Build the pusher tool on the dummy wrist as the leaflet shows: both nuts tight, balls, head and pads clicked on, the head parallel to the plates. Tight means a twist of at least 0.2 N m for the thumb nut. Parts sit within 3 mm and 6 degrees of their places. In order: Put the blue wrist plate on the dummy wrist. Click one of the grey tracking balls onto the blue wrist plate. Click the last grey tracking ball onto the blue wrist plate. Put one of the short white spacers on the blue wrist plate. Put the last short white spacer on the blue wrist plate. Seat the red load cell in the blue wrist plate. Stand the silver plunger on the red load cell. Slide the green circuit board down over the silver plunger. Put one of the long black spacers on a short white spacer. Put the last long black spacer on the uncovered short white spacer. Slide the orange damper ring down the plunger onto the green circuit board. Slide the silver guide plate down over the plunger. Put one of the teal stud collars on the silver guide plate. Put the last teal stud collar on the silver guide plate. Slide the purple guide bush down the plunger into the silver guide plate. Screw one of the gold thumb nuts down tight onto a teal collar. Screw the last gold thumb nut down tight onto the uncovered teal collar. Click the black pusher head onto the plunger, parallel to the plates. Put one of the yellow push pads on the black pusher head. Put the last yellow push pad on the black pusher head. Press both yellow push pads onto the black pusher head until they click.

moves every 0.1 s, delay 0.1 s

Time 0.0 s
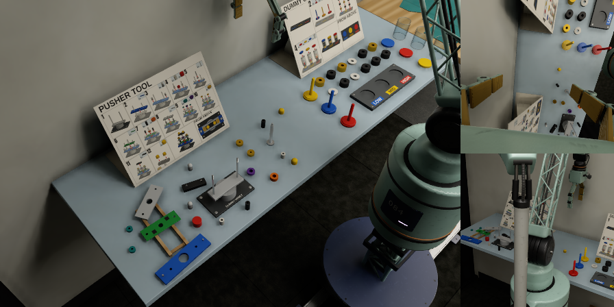C550 R524722577500600501567500425176e599574512

hold
B495500500
B484500500
B469500500
B456500501
B449500501
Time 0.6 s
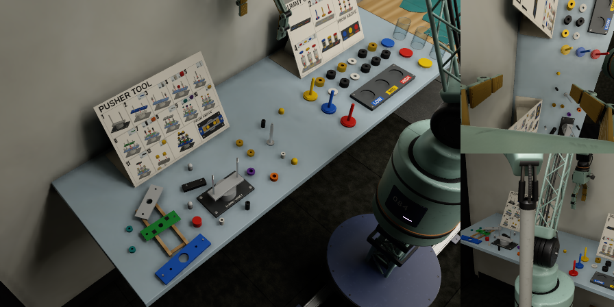C550 R533722585501600501567500425176e608574520

B448500501
B453500500
B464500500
B479500500
hold
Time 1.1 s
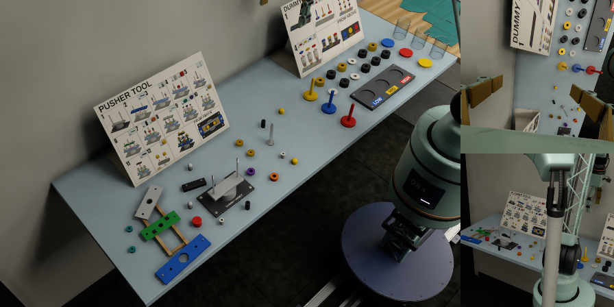C550 R549722599500600500567500425176e623574533

hold
hold
hold
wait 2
R500501500
R500507500e500507500
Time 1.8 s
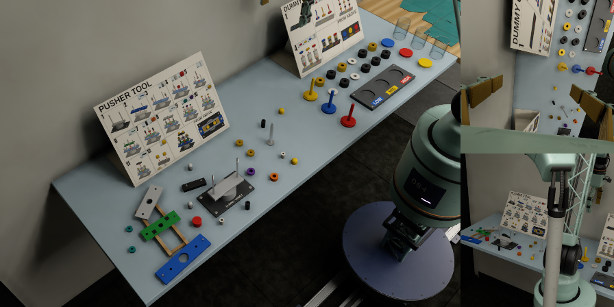C550 R549722599500600501567500425176e624574534

R500516500e500516500
R500523500e500522500
R500523500e500522500
R500520500e500521500
R500514500e501517499
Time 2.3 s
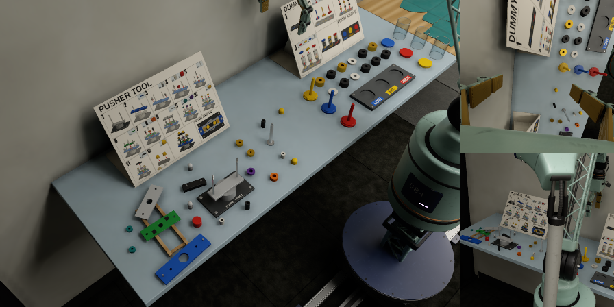C550 R549732599500600500567500425176e624585535

R500506500
hold
hold
hold
hold
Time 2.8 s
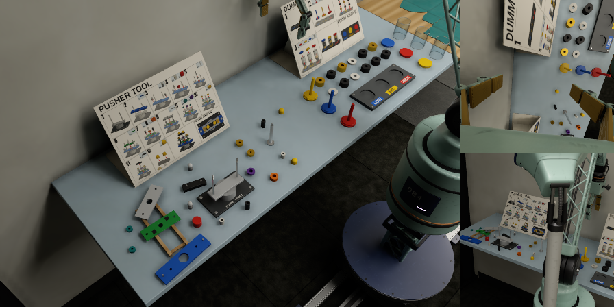C550 R549735599500600501567500425176e624587534

R497500492500500500460
R492500483500500500460
R486500469500500500460
R480500458
R478500450500499500460
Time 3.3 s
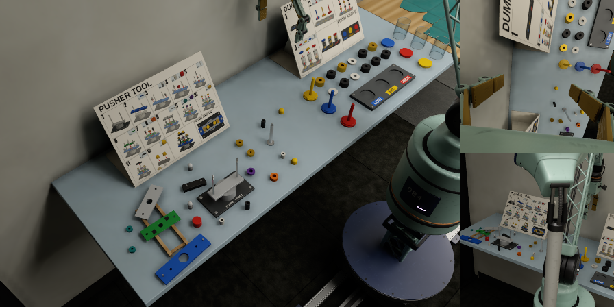C550 R545735590500600501566500425159e623585528

R477500448500499500460
R477501448499499501460
R477502447498499501460
R477501447498499500460
R476499447498499500463
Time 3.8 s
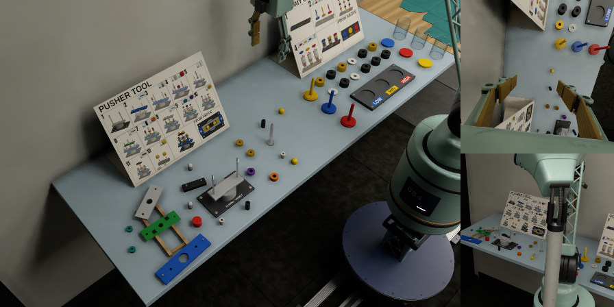C550 R532735562501600502568501426100e618584515

R477499448
R478499448
R478500448
R478501449
R477501449
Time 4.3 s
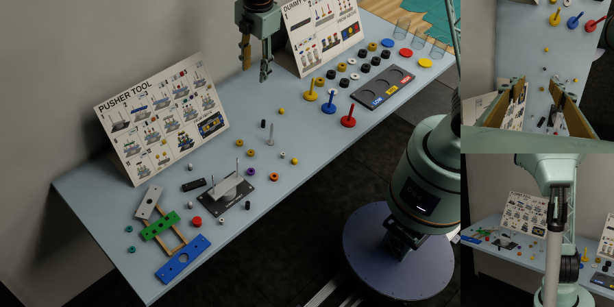C550 R521735536501600503568501427070e614584505

R476501448498499501500
R477503448
R478505449
R479506449
R479506449498499501500
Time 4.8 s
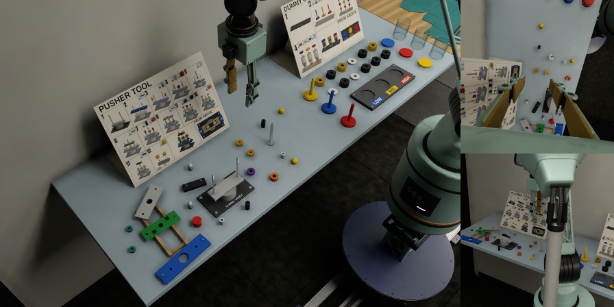C550 R508736505501600503569501427070e604588491

R478507448
R476510449
R476512450
R478513450
R479515451498499501500
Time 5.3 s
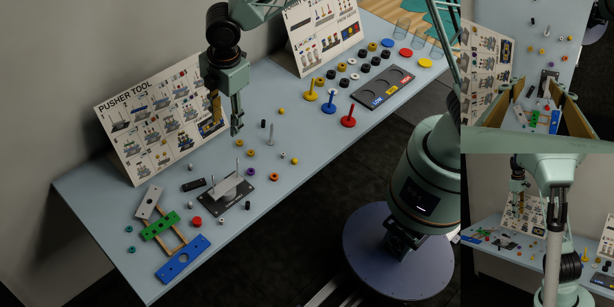C550 R497740481501600503569501428070e596592481

R478516452
R478516451
R478517450
R478517450498499502500
R478516450
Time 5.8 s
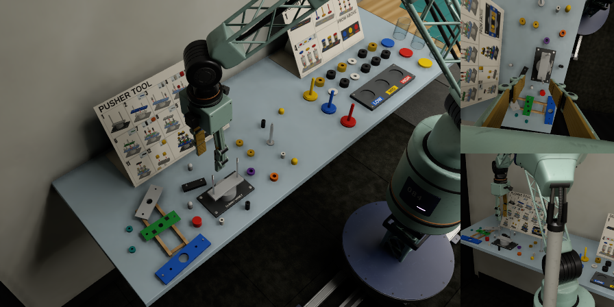C550 R485749451502600502570501428070e581604465

R479517450
R479519451
R478520450498499501500
R478520450
R479521451
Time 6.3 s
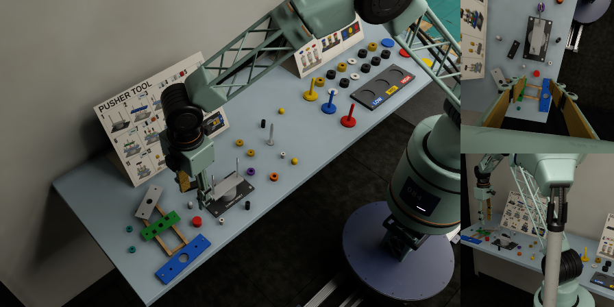C550 R474759424502600502571500429070e570618450

R480520452
R479518456
R478517458498499502500
R479517462
R482517466
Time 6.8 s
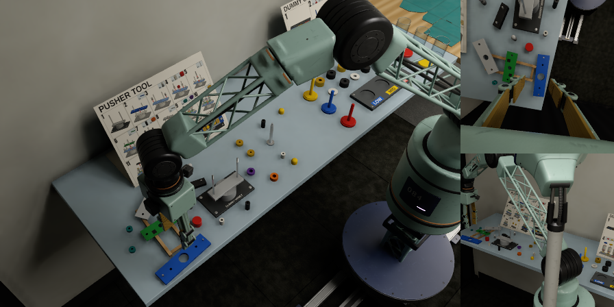C550 R463768400502600502571500430070e560635436

R488519478
R493520488
R496515495
R498510498
hold
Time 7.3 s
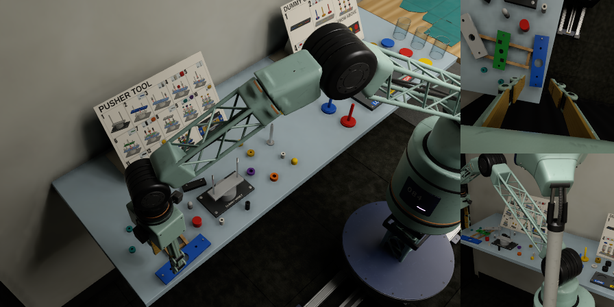C550 R458777390501600501571500430070e556643431

hold
hold
hold
hold
R500507500
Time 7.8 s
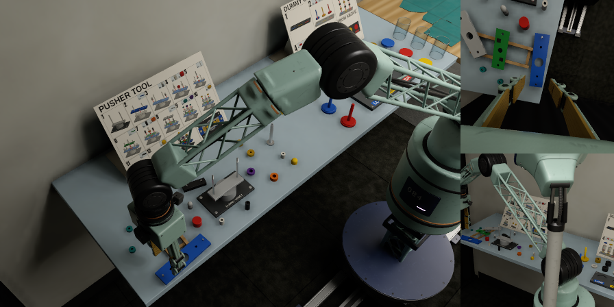C550 R458778391500600500571500430070e556642431

R501515500
R501524500500499500500
R500527500
R500526501
R500522501
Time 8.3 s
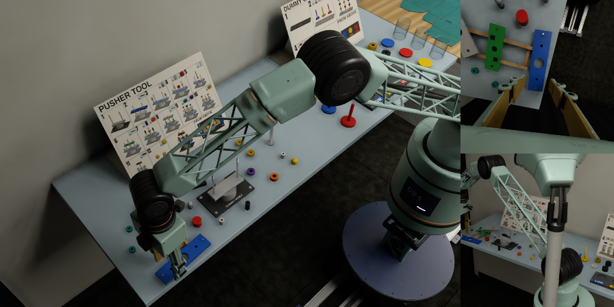C550 R458790391501600500572500431070e553648430

R499513501500500501500
R499508500
R499504500
hold
R500500500
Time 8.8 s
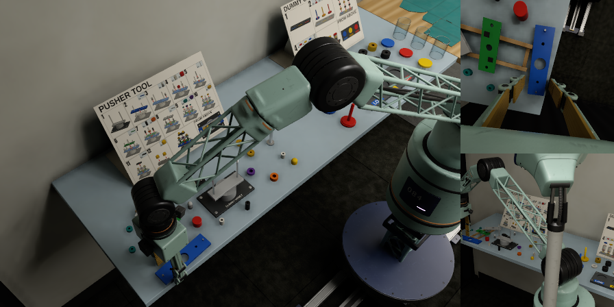C550 R458794391500600501572500431070e552650430

hold
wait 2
R500500500500500500460
R500500500500500500460
R500500500500500500460
R500500500500500500460
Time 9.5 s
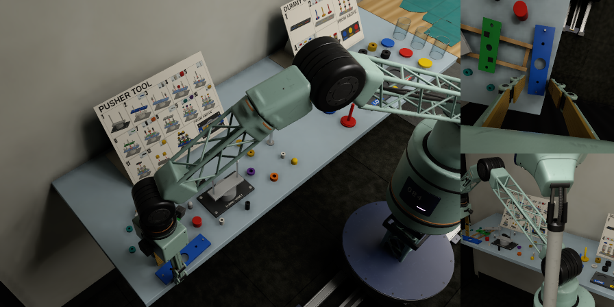C550 R458794391500600500572500431057e552650430

R500500500500500500460
R500500500500500500490
R500500500500500500490
R500500500500500500490
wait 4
R500493500
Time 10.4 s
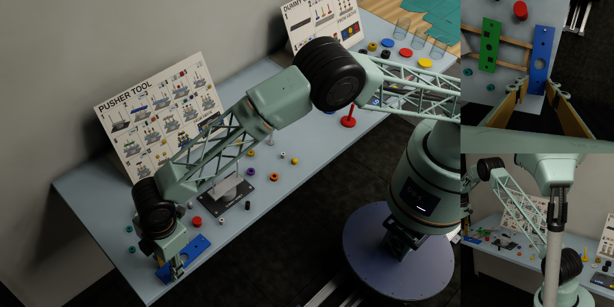C550 R458794391500600500572500431047e552650430

R501484501
R505469505
R509459512500501499500
R516458524501502499500
R522467534
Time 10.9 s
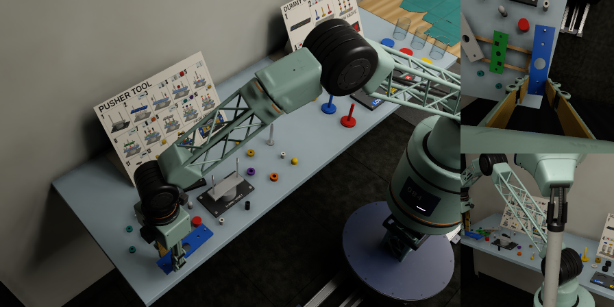C550 R462778396499600500571501430047e559637435

R526474538501501498500
R526476540501502498500
R526476541
R528476540501501497500
R528477539501501497500
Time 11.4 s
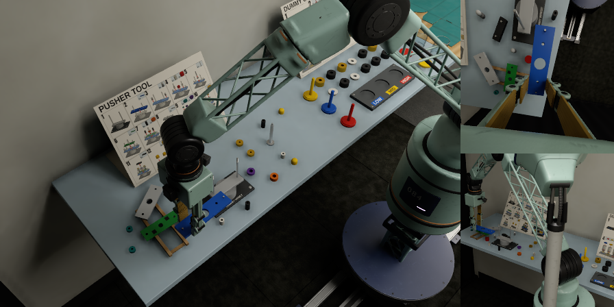C550 R476765418498600499569501428047e572616448

R528479538502501498500
R526480537502502498500
R523481534
R519483530
R516486525
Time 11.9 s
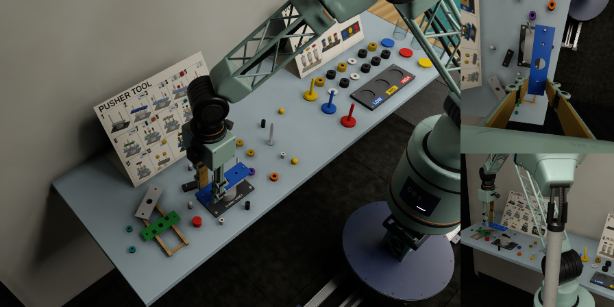C550 R489755436498600499568501427047e585602460

R512491520502501498500
R509495515
R506500508501501498500
R502504503
hold
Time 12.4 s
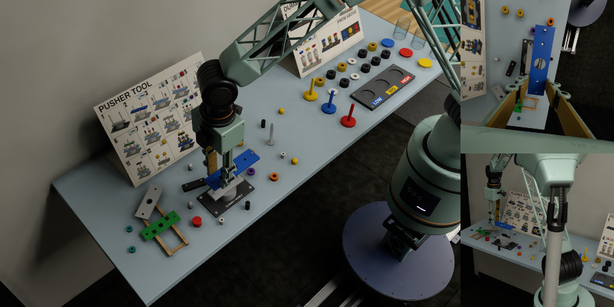C550 R494753443500600500567500425047e588600463

R500501500
hold
hold
hold
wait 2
R495499506
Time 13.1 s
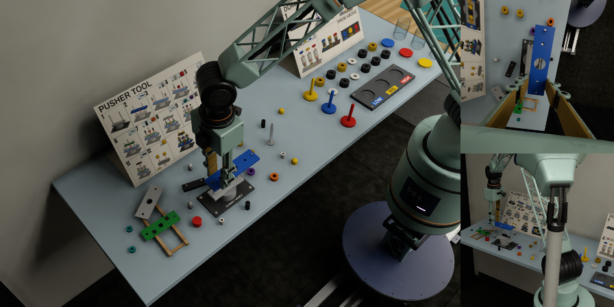C550 R494753443500600500567500425047e587600463

R491499512
R489501515
R489502514
R492503509
R497504505
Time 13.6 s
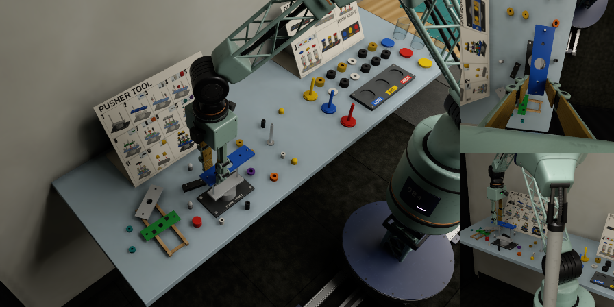C550 R489754449501600500567499425047e583602466

R500506502
R501507501
R501507500
R501505500
R500506500
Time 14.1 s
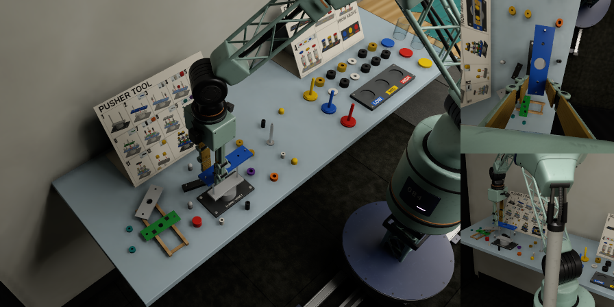C550 R489757450500600501567501425047e583603466

hold
hold
R500500500
R500495499
R502489496
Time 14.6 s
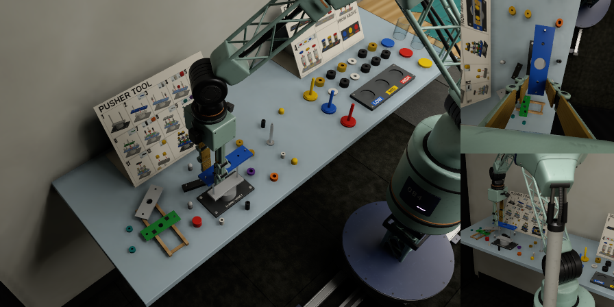C550 R489757450500600500567500425047e583603466

R505486493
R509491489
R511497486
R510500487
R508500491
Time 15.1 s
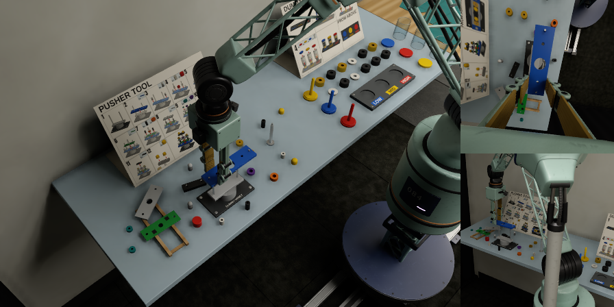C550 R492753445500600501567501425047e587600463

R505501496
R501502499
R500502500
hold
R500499500
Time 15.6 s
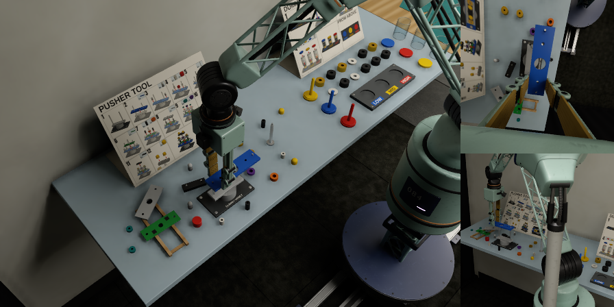C550 R494754443500600500567500425047e587600463

hold
hold
hold
R495500505
R490500510
R488501514
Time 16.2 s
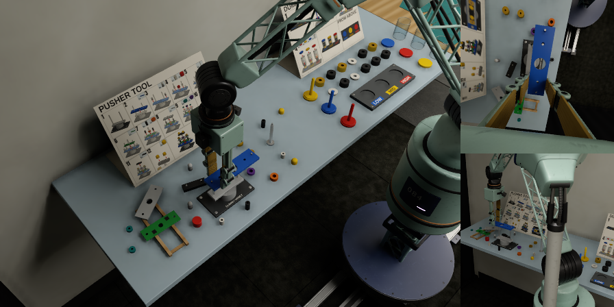C550 R492754445500600501567500426047e586601464

R488502514
R492503510
R496504506
R499505503
R500507501
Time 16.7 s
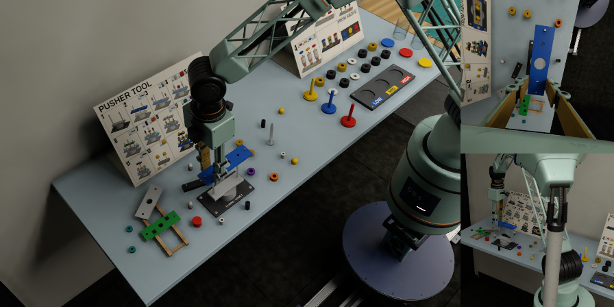C550 R488756450500600500567500425047e583603466

R501508500
R500507500
R500503500
hold
hold
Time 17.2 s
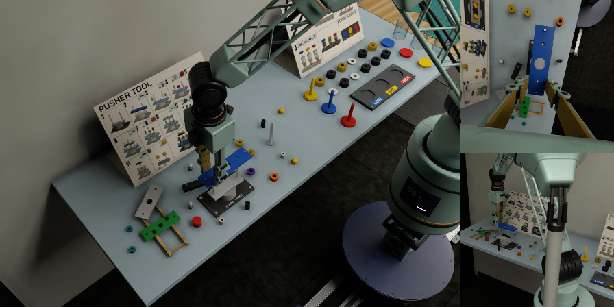C550 R488759450500600500567500425047e582604466

hold
hold
R500506500
R500514500
R499524501
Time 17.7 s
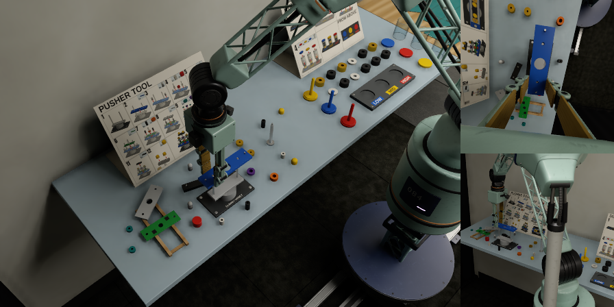C550 R488762450500600500567500425047e580605466

R500529501
R500531500
R499529500500500501500
R500523500
R500517499
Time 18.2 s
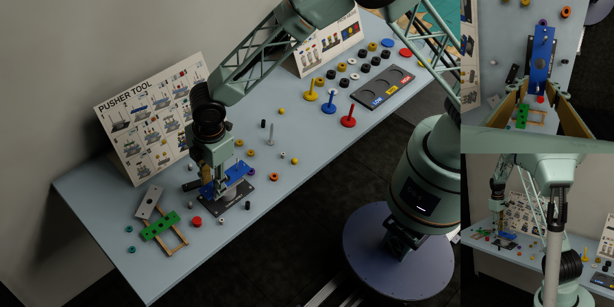C550 R488777450500600500566500425047e573612465

R500511499
R500508500
hold
hold
hold
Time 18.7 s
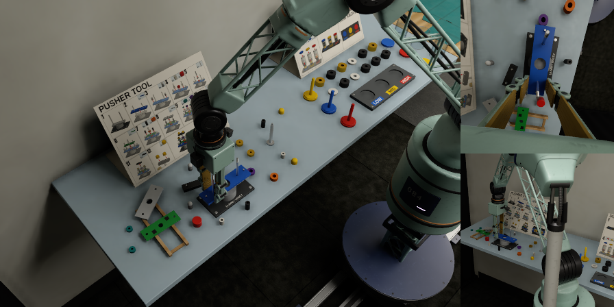C550 R488781450500600500566500425047e571614464

R500500500500500500514
hold
hold
hold
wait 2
R500493500
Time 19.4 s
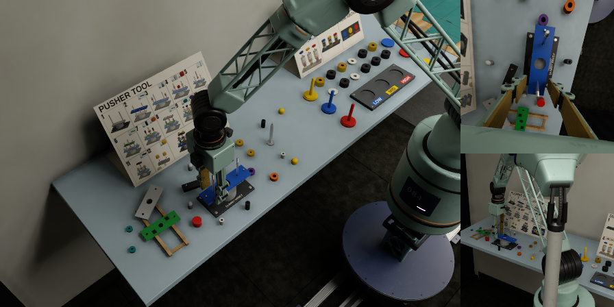C550 R488781450500600500566500425062e571614464

R500484500
R499470500
R497460500
R495452498
R490454496
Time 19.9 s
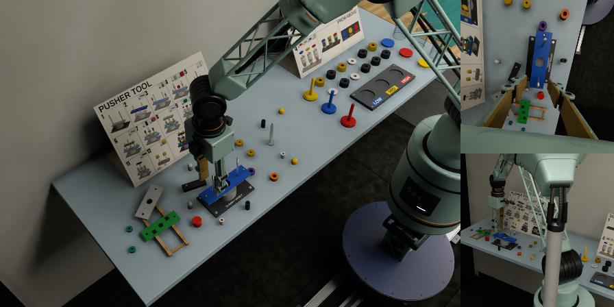C550 R487767450499600500566501425062e576608465

R476476493
R462503491501500499476
R460526492
R470534494
R482535497
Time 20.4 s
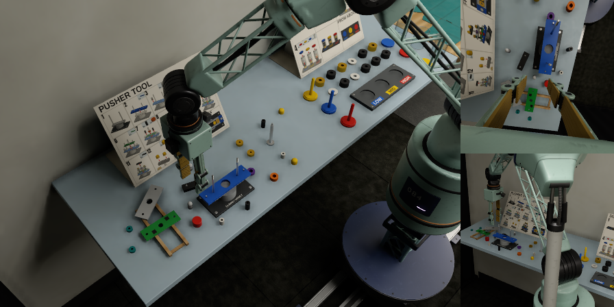C550 R471765446502600501567500425051e568617463

R491533498
R497527500
R500523501
R501515501
R501508500
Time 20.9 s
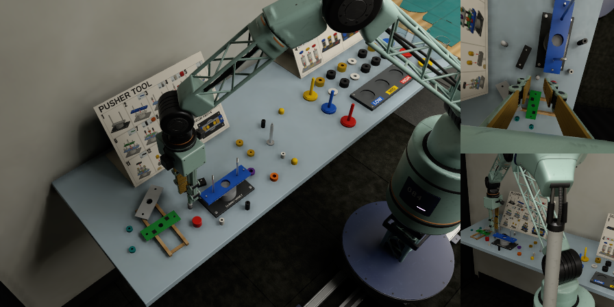C550 R469778446501600501566500425038e562623462

hold
hold
R500500500
hold
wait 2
R501506500
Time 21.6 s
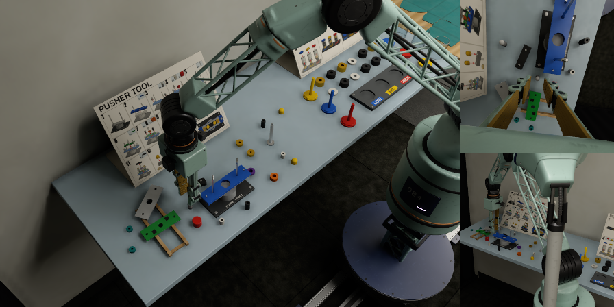C550 R469779446500600501566501425038e562624462

R501514500
R501521500
R501524499
R500522500
R499517501
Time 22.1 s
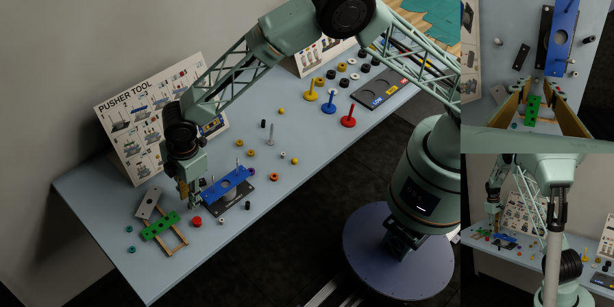C550 R470789445500600501566500425038e558629461

R499512501
R500507500
hold
hold
R500500500
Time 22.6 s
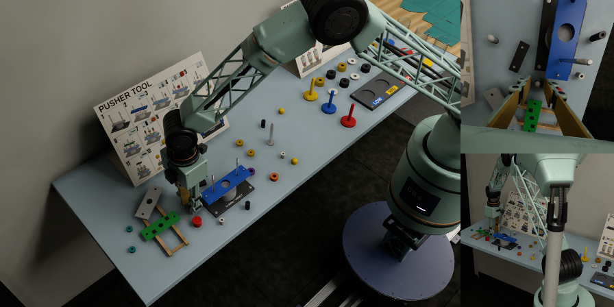C550 R469793446500600501566501425038e556630461

hold
R500500500500499500462
hold
hold
hold
hold
